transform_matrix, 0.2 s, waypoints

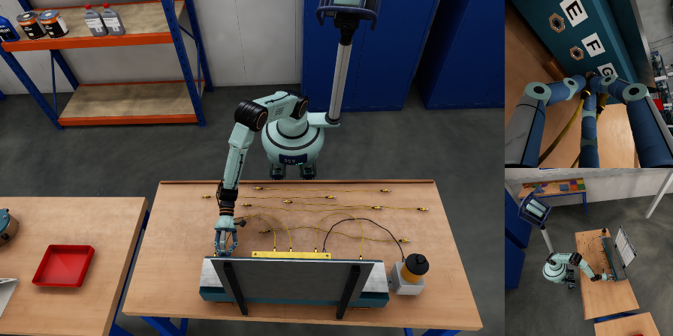R 643 -282 64, 94 -2 -34, 16 -87 47, 7, tips 0 -13 146, 8 4 145, -11 7 146. Base. Camera 1204 -17 1310, -62 -11 -78, -6 99 -10
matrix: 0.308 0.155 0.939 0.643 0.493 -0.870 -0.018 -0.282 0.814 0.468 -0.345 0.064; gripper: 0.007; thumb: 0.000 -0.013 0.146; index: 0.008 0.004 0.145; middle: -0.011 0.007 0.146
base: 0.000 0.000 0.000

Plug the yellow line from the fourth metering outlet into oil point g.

matrix: 0.307 0.157 0.939 0.646 0.493 -0.870 -0.016 -0.282 0.814 0.468 -0.344 0.063; gripper: 0.000; thumb: 0.000 -0.003 0.142; index: -0.002 -0.001 0.139; middle: 0.002 -0.001 0.139
